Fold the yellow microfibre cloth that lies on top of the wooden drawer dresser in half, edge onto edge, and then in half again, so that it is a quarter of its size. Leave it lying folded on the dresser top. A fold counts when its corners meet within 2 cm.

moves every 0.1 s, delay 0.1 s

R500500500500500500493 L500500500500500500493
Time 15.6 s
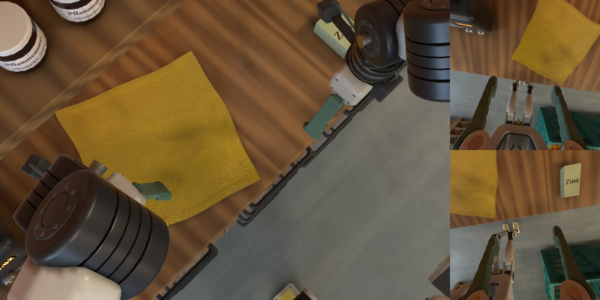C577 R541679309500600500572500570124e615585298 L457672259500600500572500570124e440592188

R497500498500498501500 L499500500501503500500
R492501496501494503484e502504504 L497501500502508500484e498494490
R488503493501490504500e502508508 L495503499504512500500
R486504491501488505484 L494505499505515500485e489497485
R484506491501487506500 L493507500505517499500
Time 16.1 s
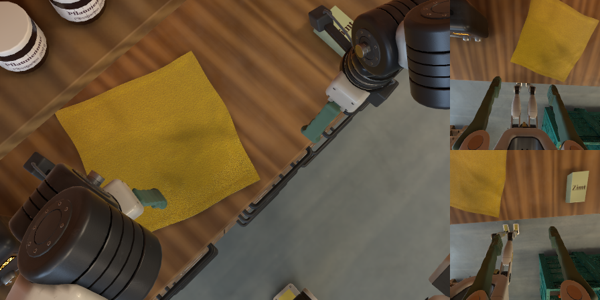C577 R538680306496600501564502577106e615587299 L456673259500600504580497559106e439591185

R484507492501486506488 L493508500505518499488
R484509492501486507500 L494511500505518500500
R484511492500487507488 L494513500505517500488
R486513491500487506500 L495514500505517500500
R486513492501487506487 L494515500506517500487
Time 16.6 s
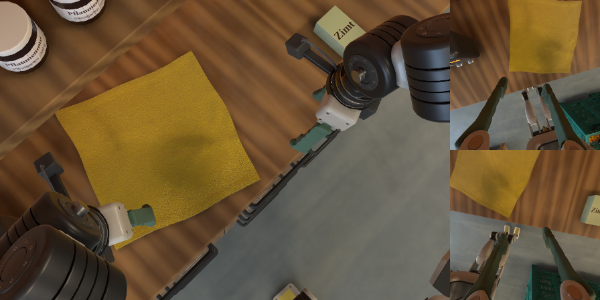C577 R529685302484599500542507590079e616591303 L452679259503599513595493529079e430593178

R485514492501487507500 L494517500506517499500e483509488
R485515492501487507488 L494518500505517499488
R486517492501486506500 L494519500505517500500
R487518492501486506488 L495521500505517500488
R486518492501487506500 L495521500505517500500
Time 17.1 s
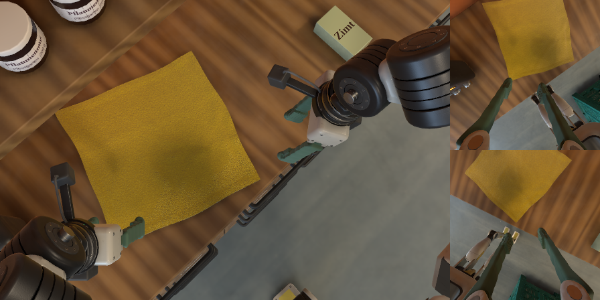C577 R521693297473596496517508598057e614595308 L449688259509597521600491496057e421599173

R487519492501487507487 L495522499505517499488
R487520492501487507500 L494522499506517499500
R487520492501487506488 L495523499506517500488e487514492
R487520493501486506500 L495523500505517500500
R488521493501486506496 L495524500505517500496
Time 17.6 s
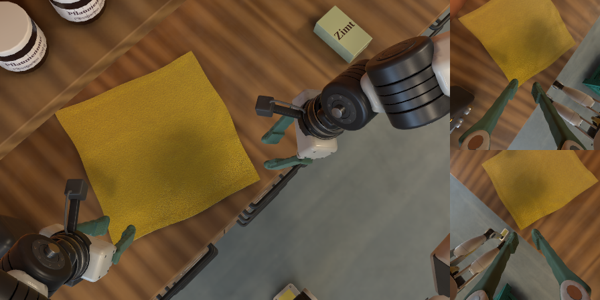C577 R514704293464593490491507599030e611602314 L447701258517595526593493464029e413607169

R488522493501487507500 L496526500505518500500
R488523492501487507500 L495528499505518500500
R489525493501487506500 L495529499505516499500e491517499
R490527494501488505500 L496531499505515499500
R491525495500490505500 L497529500505513500500
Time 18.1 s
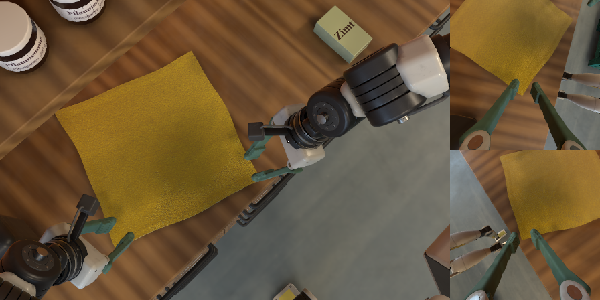C577 R507718289457588482464502593028e604613322 L444717258528592527574497433028e406618168

R493521496500492504500 L498524500503510500500
R496513498500495503500 L499514500502507500500
hold
L500501499
hold
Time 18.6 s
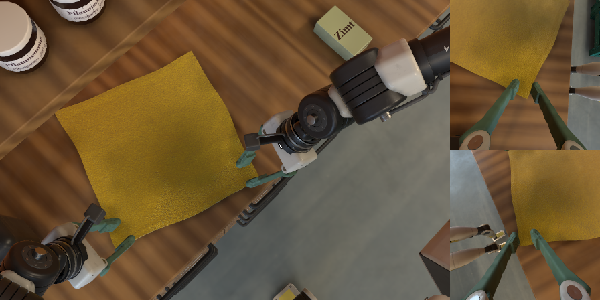C577 R505724288455587478456500590028e602618324 L443724258531591527567500425028e404623169

hold
R500505500 L500505500
R500510499 L500511500
R500510498 L500514499
R500505499 L500512500
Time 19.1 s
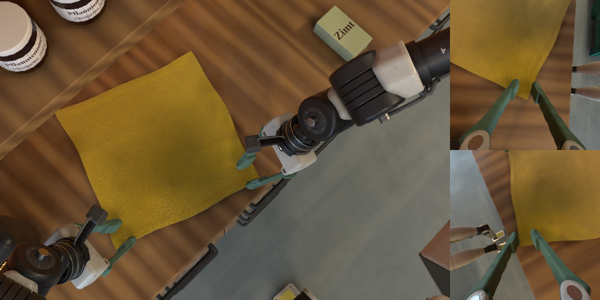C577 R505727287455587478456500590028e601619325 L444728258531591527567500426028e404625169

L500509500
R500501500 L500506500
R500502500 L500505499
R500502501500500500491 L500505499500500500490
R500501500 L501504499
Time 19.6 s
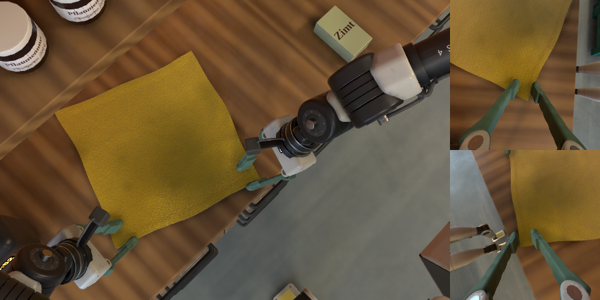C577 R505728287455587478456500590027e601620325 L443730258530591528567501426028e403627169

R501501498500500500483 L502504498499500500490
R501500497 L502504497
R501500497500500500489 L503504496499500499491
R502500497 L503504495499500499491
R502501496 L503504495499500500494
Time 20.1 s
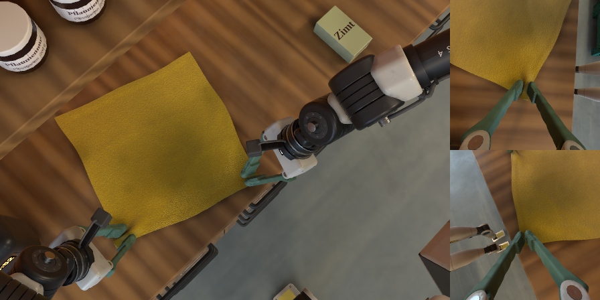C577 R506728286455586478456500590000e601620325 L444730257530591528567501426009e403627169

R501501497 L503504495499500500495
R501502497 L503503496
hold
hold
R500500500500500500528 L501504498
R499498501500499500500
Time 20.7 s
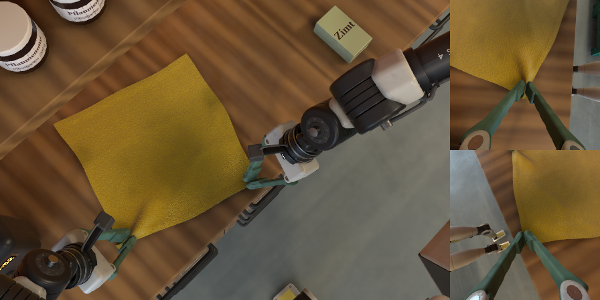C577 R507729284455587478456500590000e601620325 L445731256530591528567501426003e403627168

R498496502500498500500
R497496503500497500500
R497497504500497500500
R497499504501498500500
R498500503500498500500
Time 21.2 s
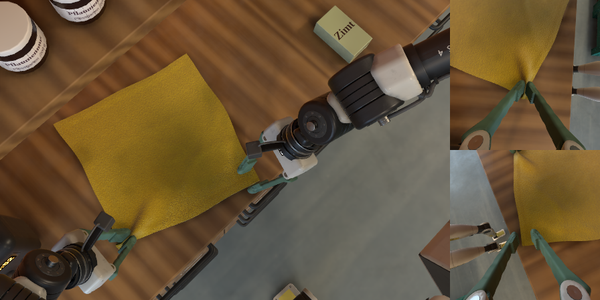C577 R505727286456586476453500588028e600619325 L445731256530591528567501426003e403627168

hold
R500500501500500500500
hold
hold
R499501500
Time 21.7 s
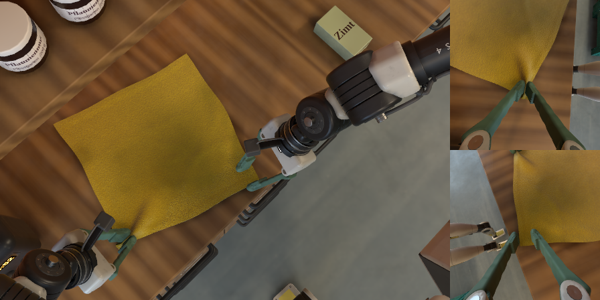C577 R505727286456587476451500587028e600620325 L445731256530591528567501426003e403627168

R498505500
R498507500
R499505500
R499503500
hold
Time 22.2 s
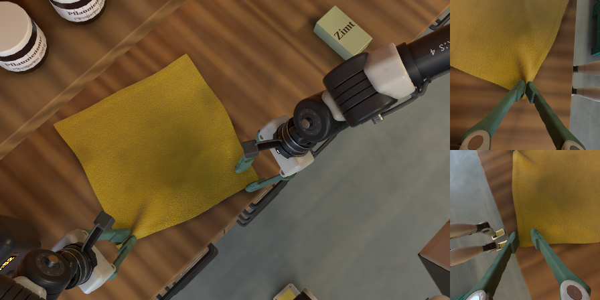C577 R505729286456587476452500587028e599621326 L445731256530591528567501426003e403627168

R500501500
R500502500
hold
R500502500
R500503500500500499490
R501503499
R501503498500500500490
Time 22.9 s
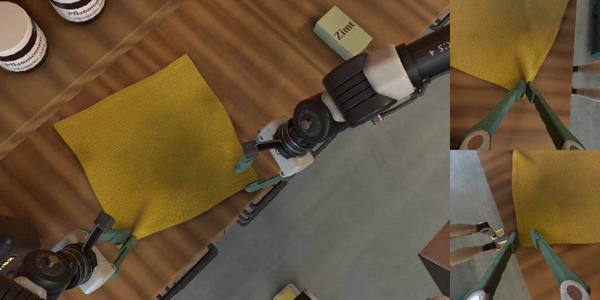C577 R505730286456587476452499587026e598621326 L445731256530591528567501426003e403627168

R502502497499500500490
R502502496499500500491
R502503496500500500492
R502502497500500499495
R502502497
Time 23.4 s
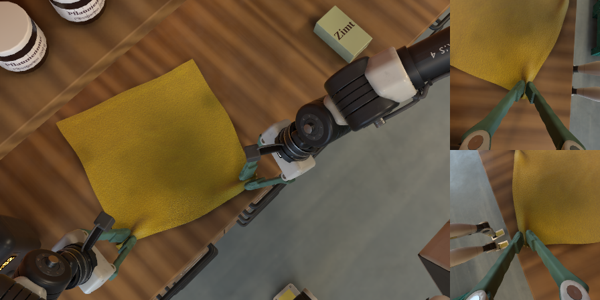C577 R506730284456587476452499587003e599621326 L445731256530591528567501426003e403627168

R502503497
hold
hold
hold
R501492499500499500500 L502493497
R502479500500497500500 L504481496499498499500
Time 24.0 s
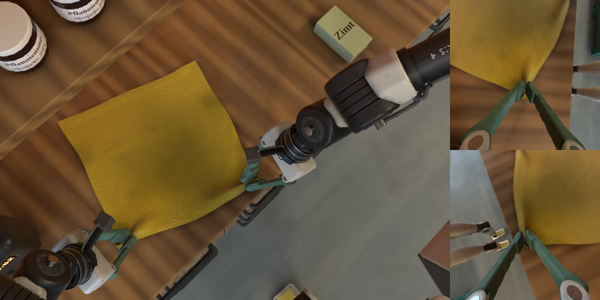C577 R506730284456587476452499587003e598621326 L445731256530591528567501426003e403627168

R502467503500496500500 L507467498500497500500
R505461505499495500500 L510460498500497500500e506476491
R507459508499495500500 L515458499500497500500e509473493
R510460512500494499500 L518460501499496500500
R514464517500494499500 L522464505499496500500
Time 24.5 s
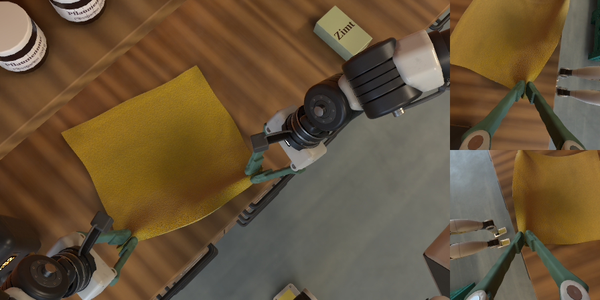C577 R508713286458586473445500584003e608613321 L450714255529591529570501429003e405617164

R519468521500494500500 L525468508499496499500
R522472523499494500500 L529472510499496499500
R523474524499494500500 L531473510500496500500e516482512
R520474524500494499500 L531474506500497500500e516481509
R518475521500494499500 L530475502500497499500e515483506
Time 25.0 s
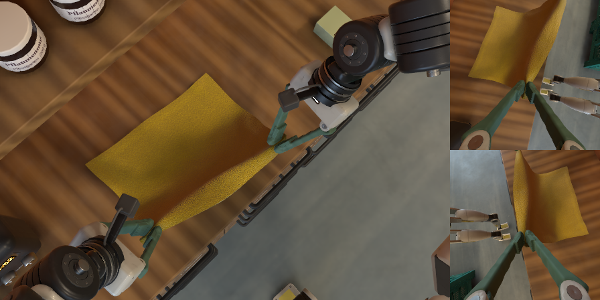C577 R518696297461586468436500577003e624610315 L464696259526592530576500435003e412607168

R513479517500495499500 L526479499500497499500
R509485513501496499500 L521484497500497500500
R504492507 L512491497
R501498502500499500500
hold
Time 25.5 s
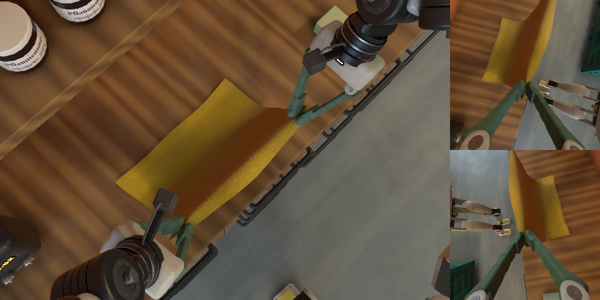C577 R525686305464587465431500572003e628608312 L476686258525592532579500439003e418600170

L499501501500500499500
hold
hold
hold
hold
L500500500
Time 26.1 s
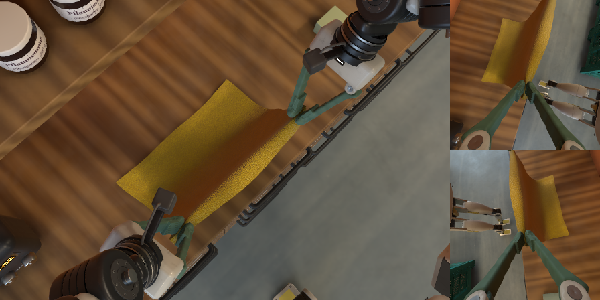C577 R525686305464586465430500572003e628608312 L476686259526591532579499438003e418601170

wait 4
R493510507 L493510506
R485521514 L485521513
R479529518 L479529518
R476532520 L476532520500499500500e495517513
R477534520 L477533520
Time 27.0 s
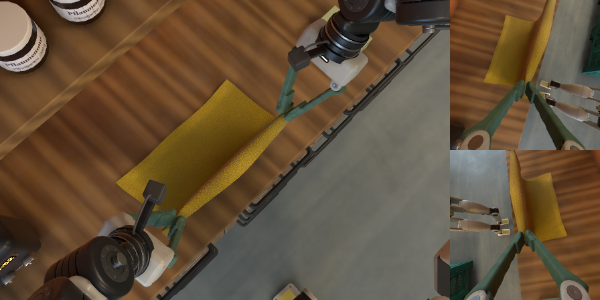C577 R519693310464586464430501572003e620608315 L471694263526591531579499438003e416606174

R479533519501499500500 L479533519
R481533518 L481533517
R482533517 L481533516
R483532516 L482531515e498518512
R484529515 L484529515e501516513
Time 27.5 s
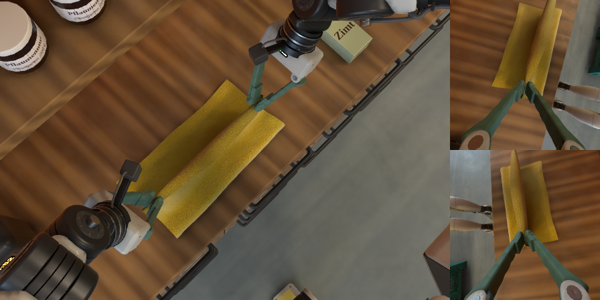C577 R508711320466587464429501571003e603614322 L460712273526591531579499439003e414617182

R485525514 L485525514
R486523514 L486523513
R486518513 L486518513
R489514511 L489515511500499500500
R494507506 L494508506
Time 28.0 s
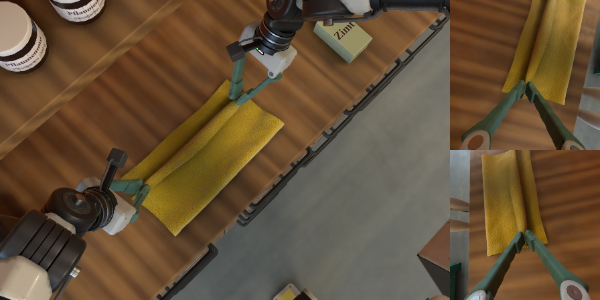C577 R500725328465587464429501571003e591621326 L451725281526591531579499439003e414626188

R499502502
hold
hold
hold
R496500504501500502514 L495500504501500502514
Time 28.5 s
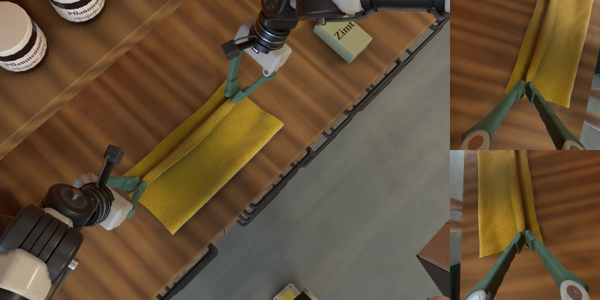C577 R498727329465587465429500571003e589622326 L450727282525591532580499439003e414628189

R492500508502500503524 L492499507503500503524
R490499510504500504500 L490499509504500504500
R489499510505500504500 L489499510505500504500
R489499511505500505500 L489499511505500505500
R489499512506500506500 L488498512506499506500e501496500
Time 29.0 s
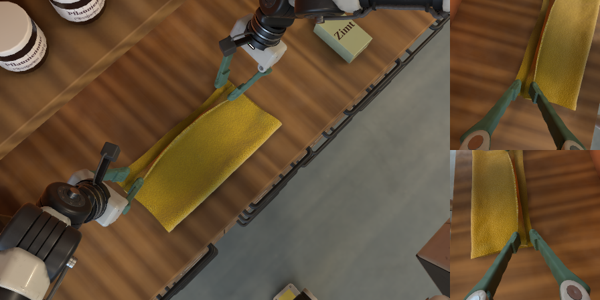C577 R494726333460586469430493571027e588623327 L446727286521591537579506439026e414628189

R487495514506500506500 L487495514506500506500e502493500
R487489513506500506500 L487489514506500506500
R491479509504501504500 L490477508
R496469504501503501500 L495464502
R501474499499509499500 L499466495
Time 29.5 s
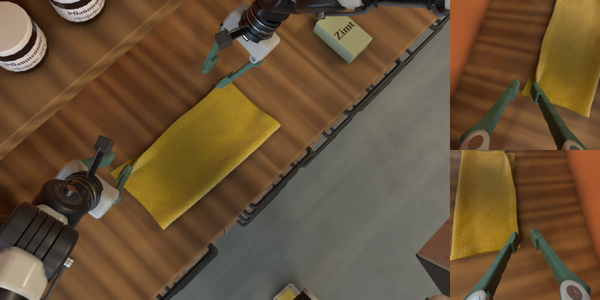C577 R488721340452585477431480570027e590622326 L439722292512589545578519441027e415624189

R504485496498515499500e517498499 L501477489
R505493495497518500500e520502500 L502485488
R505496496497518499500e517499499 L502489489
R505497496497518499500 L501492489
R504497496497518499500 L501493488
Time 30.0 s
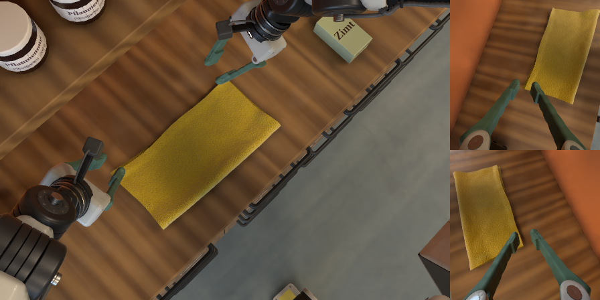C577 R490713338448585487451483586027e598619325 L440709287512588545578520441027e414617182

R505499495497518499500 L502494487500500500500
R505499495497518499500 L503493489e499491490
R506501496497518499500 L504493489
R506501496497518499500 L504492489
R506502495498517499500 L503493489
